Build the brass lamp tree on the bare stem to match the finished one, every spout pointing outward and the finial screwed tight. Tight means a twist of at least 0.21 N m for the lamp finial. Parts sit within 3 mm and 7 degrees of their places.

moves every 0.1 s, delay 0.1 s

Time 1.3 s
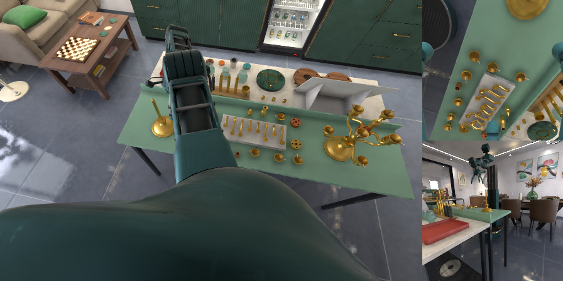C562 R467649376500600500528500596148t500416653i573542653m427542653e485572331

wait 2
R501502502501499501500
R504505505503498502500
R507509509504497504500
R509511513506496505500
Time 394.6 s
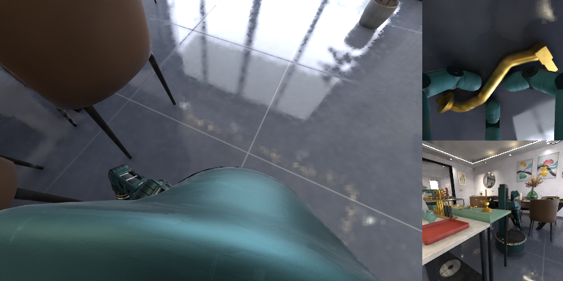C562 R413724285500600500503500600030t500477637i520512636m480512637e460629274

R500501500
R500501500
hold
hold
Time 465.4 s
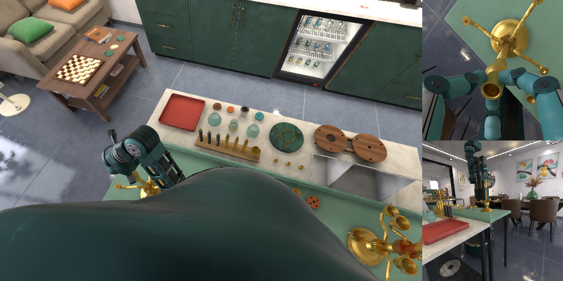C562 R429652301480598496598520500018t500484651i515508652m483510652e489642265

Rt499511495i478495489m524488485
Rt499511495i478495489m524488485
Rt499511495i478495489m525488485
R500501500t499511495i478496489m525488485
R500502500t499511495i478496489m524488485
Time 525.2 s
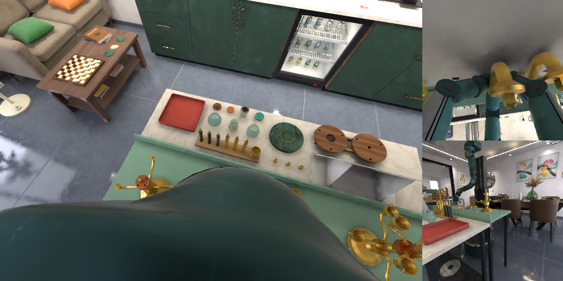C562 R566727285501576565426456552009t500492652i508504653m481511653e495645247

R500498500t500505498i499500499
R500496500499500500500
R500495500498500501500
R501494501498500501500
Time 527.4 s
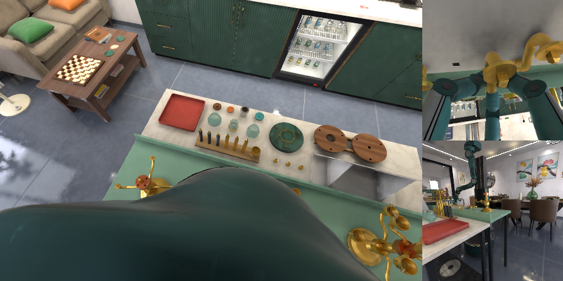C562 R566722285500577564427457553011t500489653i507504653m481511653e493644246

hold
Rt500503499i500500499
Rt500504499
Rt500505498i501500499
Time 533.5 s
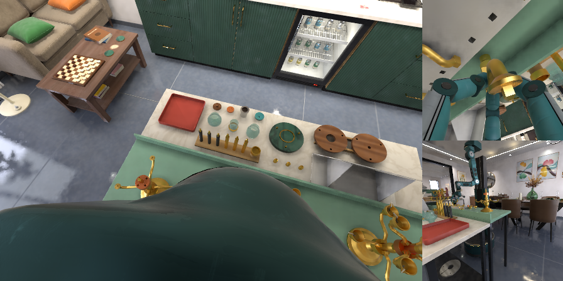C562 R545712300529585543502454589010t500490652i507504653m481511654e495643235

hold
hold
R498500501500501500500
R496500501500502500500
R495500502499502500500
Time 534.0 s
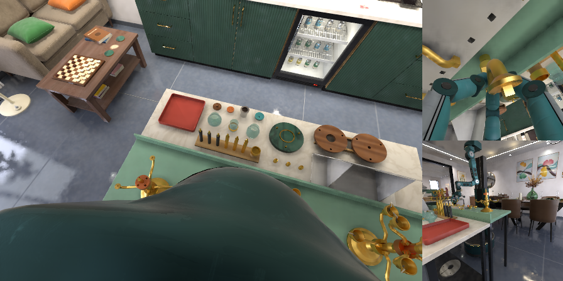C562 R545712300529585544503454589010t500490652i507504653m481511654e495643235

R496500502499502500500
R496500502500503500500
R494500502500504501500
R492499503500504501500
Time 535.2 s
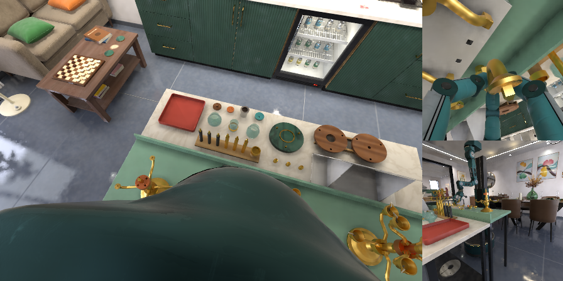C562 R533712305539585536519455587009t500490652i507504653m481511654e500644236

R480501508500506499500
R480500508501506499500
R479501507501506498500
R480501506500506498500
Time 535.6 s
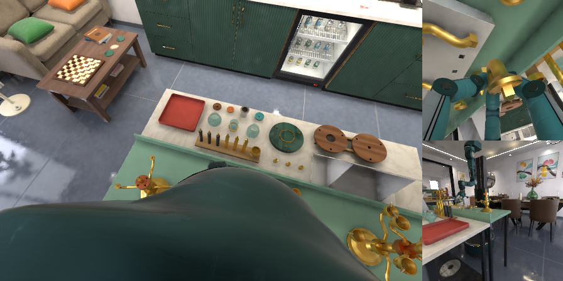C562 R524713308544584532527453584009t500490652i507504653m481511654e503644239

R480500507500505499500
R480500507501505499500
R480501507501505499500
R480501507500505499500
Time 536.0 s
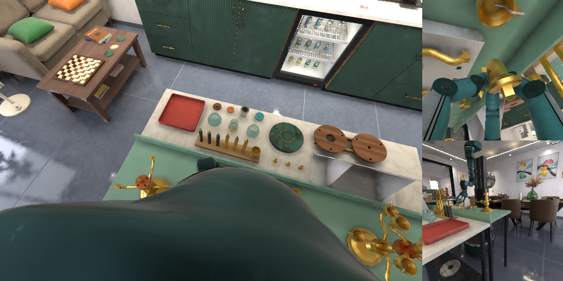C562 R516713310549582530531452582009t500490652i507504653m481511654e504645243

R479500506500505499500
R479500506501506499500
R479500506500506499500
R480499507500506500500
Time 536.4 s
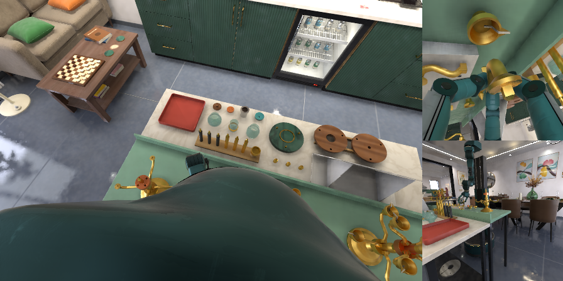C562 R508713313553581526536451579009t500490652i507504653m481511654e503645249

R480499507500506500500
R481499506500506500500
R481499506500506500500
R481498506500507501500
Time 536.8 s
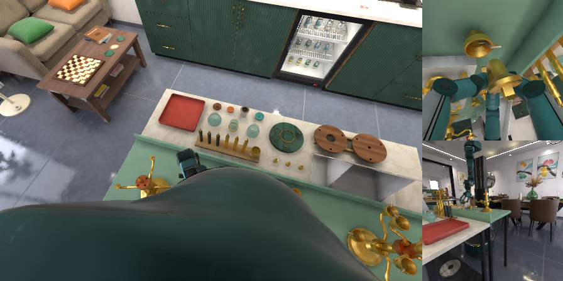C562 R500713315556580521543450575009t500490652i507504653m481511654e500644256

R480498506500507501500
R481497505500507501500
R481496505500507501500
R483495505500507501500
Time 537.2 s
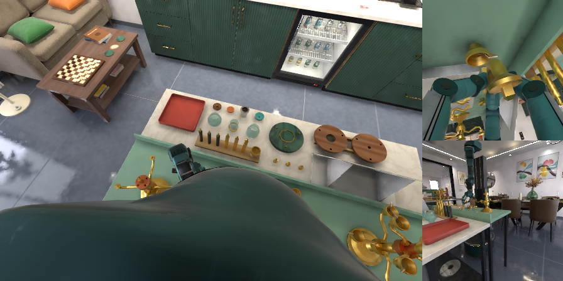C562 R492712317558580516550450571009t500490652i507504653m481511654e496643263

R485495505500506501500
R486496505500506501500
R487496504500505501500
R489496504500504501500
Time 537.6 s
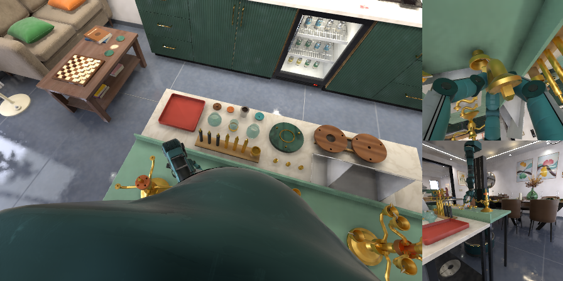C562 R486711319558581510557451566009t500490652i507504653m481511654e493642268

R491496503500504500500
R493497503500503500500
R494497502500503501500
R495497502
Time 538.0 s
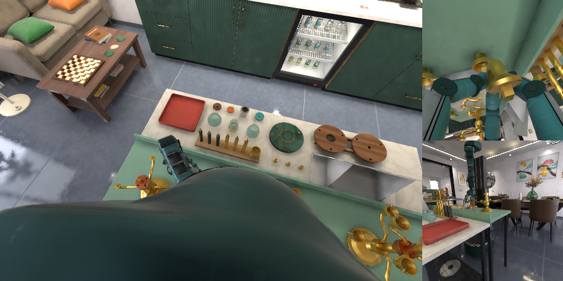C562 R482709320558581507561451562009t500490652i507504653m481511654e490641271

R495497502500502500500
R497498501
R498499500
hold
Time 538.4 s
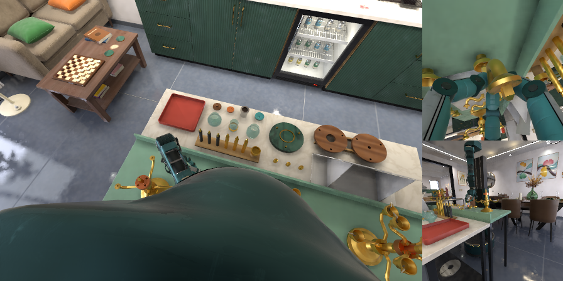C562 R480708321558581505563451561009t500490652i507504653m481511654e489640272

hold
R498498500501501500500
R496497501501502500500
R495497501500503501500
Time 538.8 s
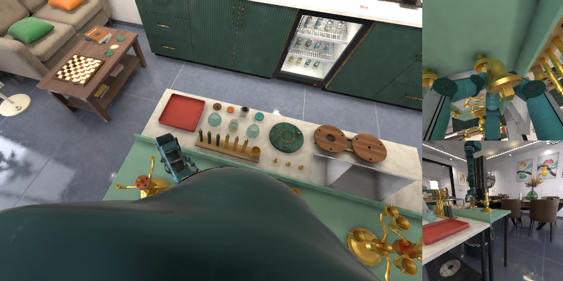C562 R479708321558581505563451560009t500490652i507504653m481511654e489640272

R494497502
R492496502500503500500
R490495502500504500500
R489494502500505501500
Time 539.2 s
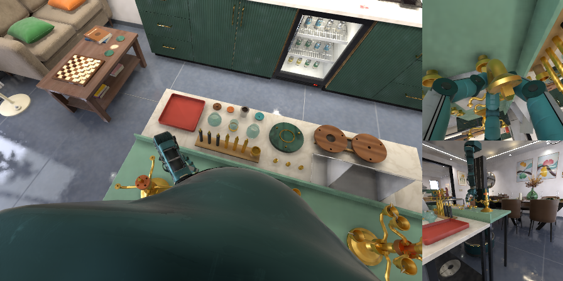C562 R477707322558581503565451558009t500490652i507504653m481511654e488640274

R489492503500505501500
R488491504501506501500
R486491504501506501500
R483490503500507501500
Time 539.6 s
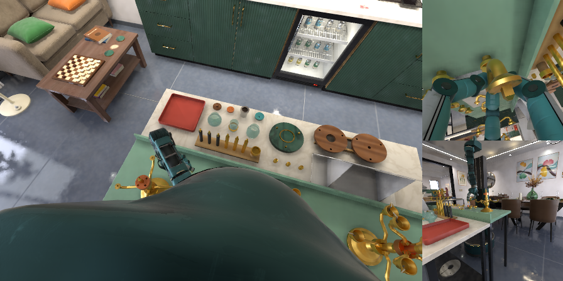C562 R472704323558582499570451553009t500490652i507504653m481511654e485638277

R481489503500507501500
R481488503500507501500
R482488503501507501500
R482488503501506500500
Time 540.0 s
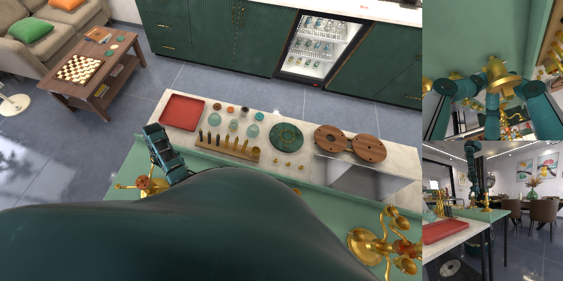C562 R465700324556582494575452545009t500490652i507504653m481511654e482636281

R482489503500506500500
R481488503500506501500
R481488502501506501500
R482488501501505501500
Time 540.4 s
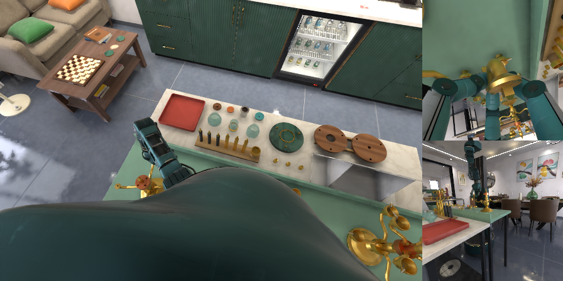C562 R457695325555583489579452538009t500490652i507504653m482511654e477633284

R483488500500505501500
R483488499500504501500
R483488499500504500500
R482488499501503500500
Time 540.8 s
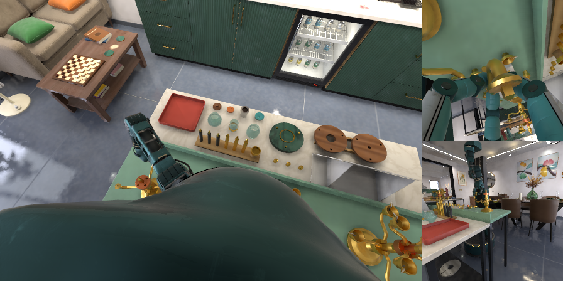C562 R450690325553583486582453532009t500490652i507504653m481511654e474630287

R482488499501502500500
R481487498500501500500
R482487497
R482488496500501499500
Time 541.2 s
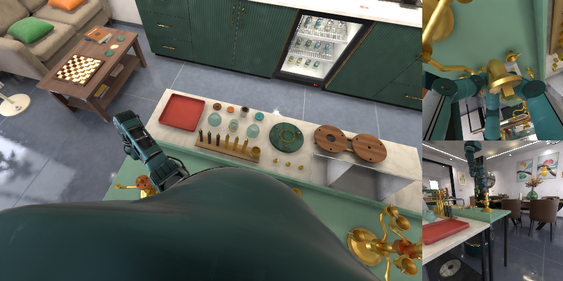C562 R442686324553583485583452529009t500490652i507504653m481511654e469627288

R482489494499501499500
R482489492499500499500
R482490490498500498500
R483490490498500498500
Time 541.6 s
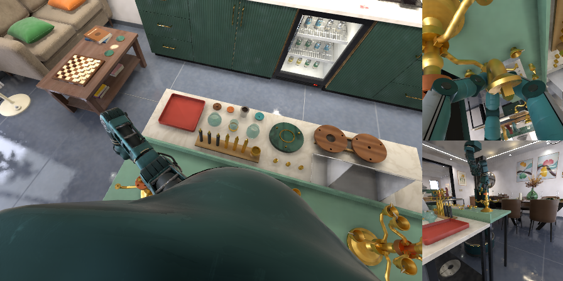C562 R435681322555582484582451529009t500490652i507504653m482511654e464624289

R483490489498500498500
R484491489498500497500
R484491488498500497500
R486492489498500498500
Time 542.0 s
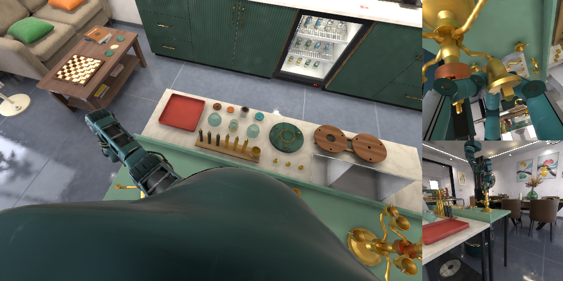C562 R428677318558580481580449531009t500490652i507504653m482511654e458619289

R486493489498500498500
R488494489498501498500
R489494489498500498500
R493497490
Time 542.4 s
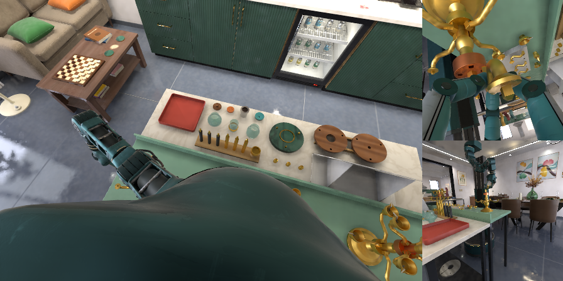C562 R422674313560577479579447532009t500490652i507504653m482511654e452615289

R495499493
R499500496
hold
hold
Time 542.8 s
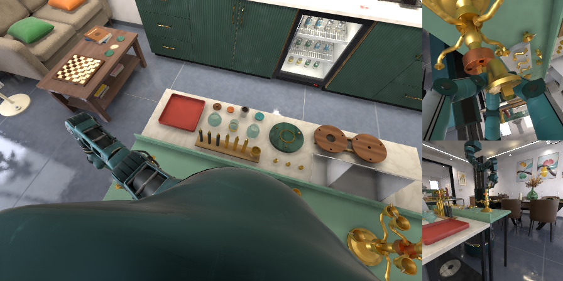C562 R420673310561576478578447533009t500490652i507504653m482511654e451614288

hold
R500501499500501500500
R501503498
R502504498500501499500
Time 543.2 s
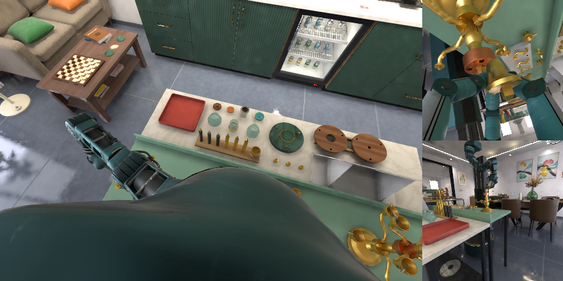C562 R420674309561576478578447532009t500490652i507504653m482511654e451614288

R502504499
R502504499501501500500
R502504498501501500500
R502503498501501500500
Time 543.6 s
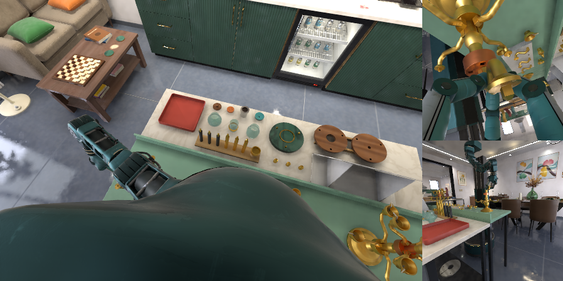C562 R421676309561576477578446531009t500490652i507504653m482511654e451615288

R502502499500501500500
hold
R500500500
hold
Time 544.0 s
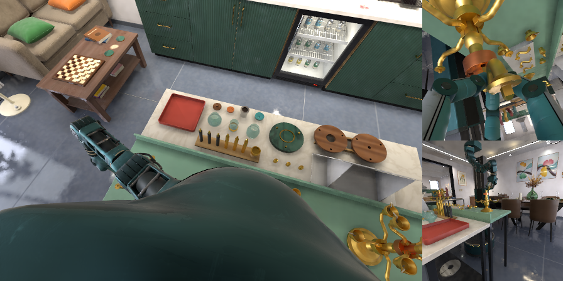C562 R421677308561575477578446530009t500490652i507504653m482511654e452616287

R500500500
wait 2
R500501500
R500502500
R500502500
R500502500
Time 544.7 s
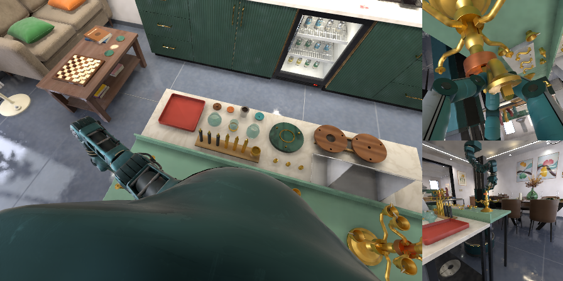C562 R421677309561575477578446530009t500490652i507504653m482511654e452616287

R500503500
R500503500
R500503500
R500502500
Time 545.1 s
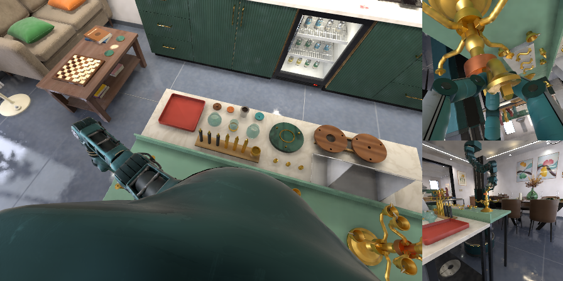C562 R421678309561575477578446530009t500490652i507504653m482511654e452616288

R500501500
hold
R500500500
hold
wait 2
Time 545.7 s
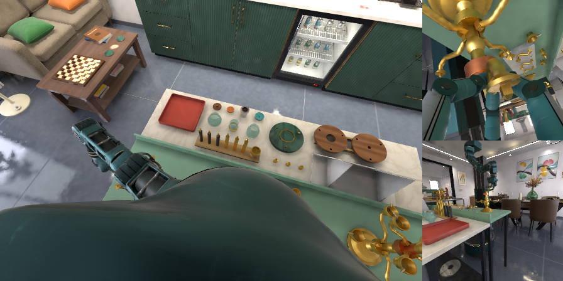C562 R421679309561575477578446530009t500490652i507504653m481511654e452615288

R500501500
R500502500
R500502500
R500502500
R500502500
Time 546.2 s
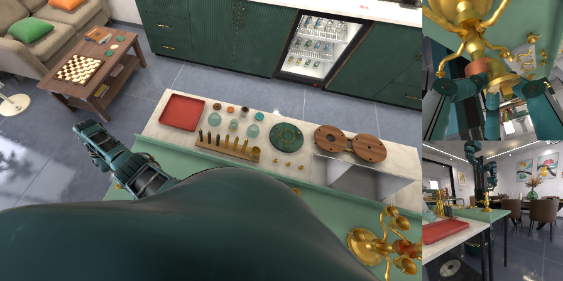C562 R421680309561575477578446530009t500490652i507504653m481511654e451615288

R500503500
R500503500
R501503499
R501502499
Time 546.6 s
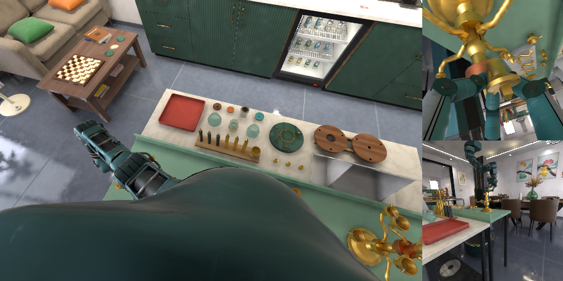C562 R421681308561575477578446530009t500490652i507504653m481511654e451615288

R501503499
R500503500
R500502500
hold
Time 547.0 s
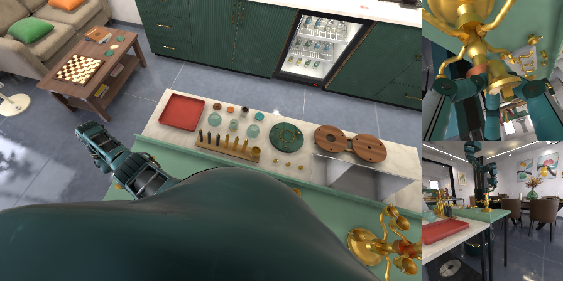C562 R421683308561575477578446530009t500491651i507504653m482511654e451615288

R501501500t500502501i501501500m504498498
Rt500503500i503501500m506497498
Rt500504500
R500501500i500500499m506497498
Ri499499499
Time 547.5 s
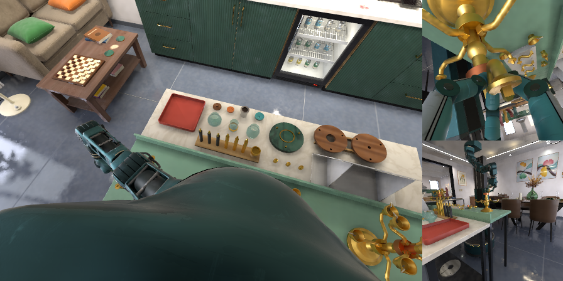C562 R422683308561575477578446530010t500491653i509505653m482510654e451615288

hold
hold
R500502500
hold
hold
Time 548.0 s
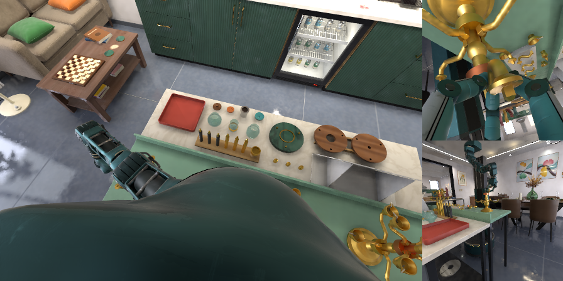C562 R421683308561575477578446530009t500492653i509505653m482511654e451614288

R501502500
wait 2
Rt500497500i503501500m500500501
Rm500500501
Rt500497500m501500500
Rt500497500i503501500m501500500
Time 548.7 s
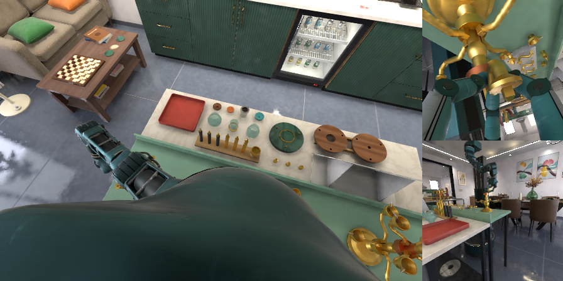C562 R421683308561575477578446530013t500489653i511506653m481511654e451614288

Rt500497500
Rt500497500i503501500
Rt500497500i503501500
Rt500497499
Rt500497499i503501500
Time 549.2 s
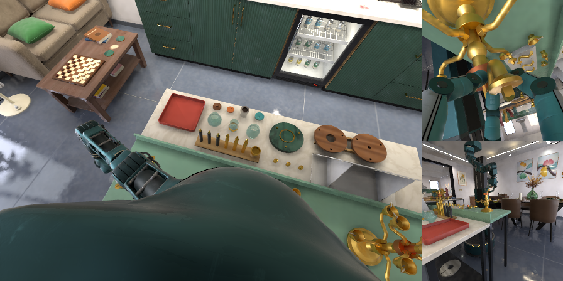C562 R421683309561575477578446530018t500485653i514508653m481511654e451614288

Rt500496500
Rt500494501i503501500
Rt500495501i503501500
hold
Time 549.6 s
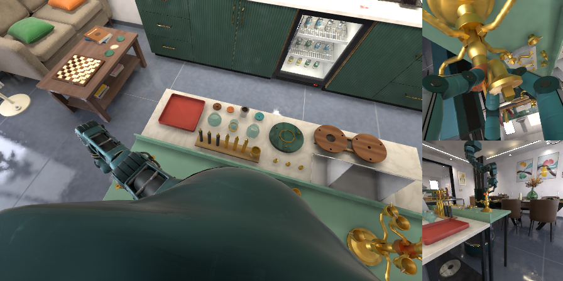C562 R421683309561575477578446530024t500479653i517510653m481511654e451614288

R500501500i503502500
R499499500t500499500
R498498501
R498496501
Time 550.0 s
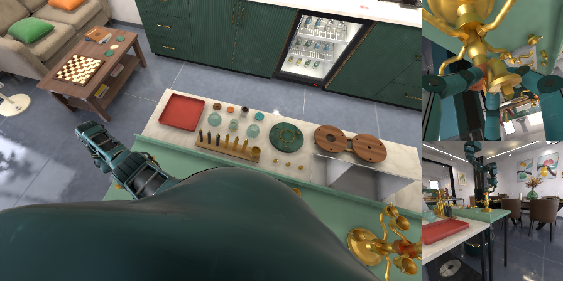C562 R421682309561575477578446530028t500477653i520511653m482511654e451614288

R497495501
R497495501
R497495501
R498495501
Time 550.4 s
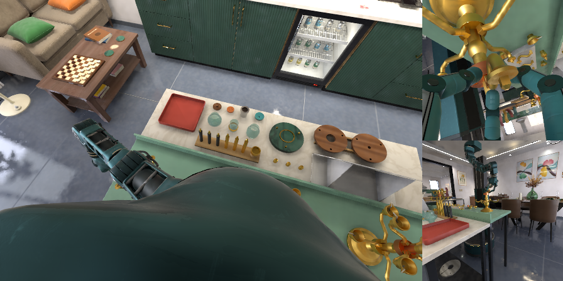C562 R420681309561576477578446530028t500476653i520512653m482511654e450613289

R498494501t500500499
R497494501
R497494501
R497493501
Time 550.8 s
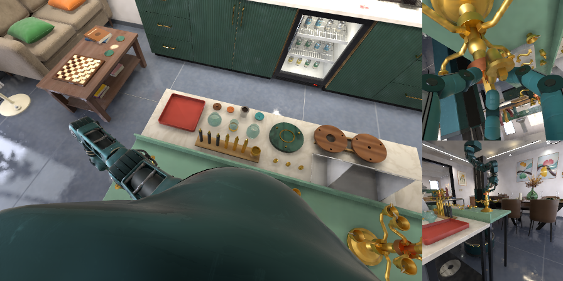C562 R419678309561576477578446530028t500477652i520512653m482511654e449612289

R496492502
R496491502
R496491502
R495491502
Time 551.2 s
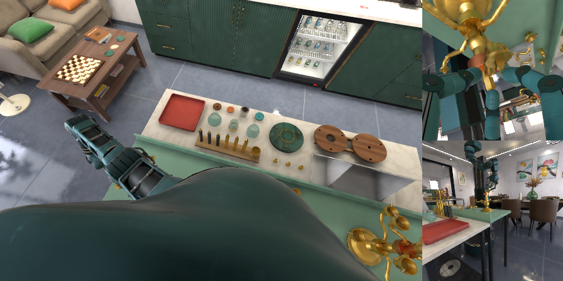C562 R418675310561575477578446530028t500477652i520512653m482510654e448610290

R496492502
R497494502
R498496501
hold
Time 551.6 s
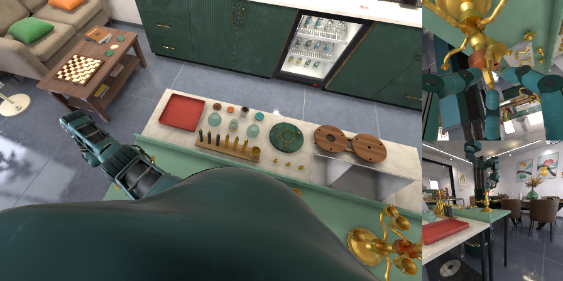C562 R416672311561576477578446530028t500477652i520512653m482510654e447608290

hold
hold
R501495500t500503500i498499500m500500498
R501488501
R501484502501502501500
